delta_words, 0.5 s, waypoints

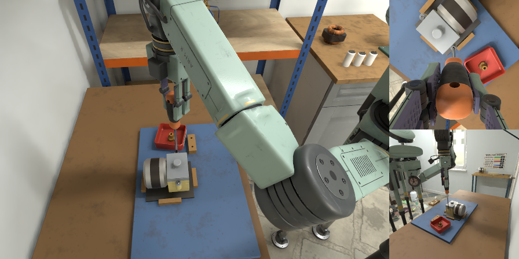R -47 381 435, 0 100 0, -77 0 64, 31. Camera 632, 0 73 69, 100 0 0

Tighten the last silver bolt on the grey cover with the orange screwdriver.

R right 3 down 2 near 6 cw 67 close 11
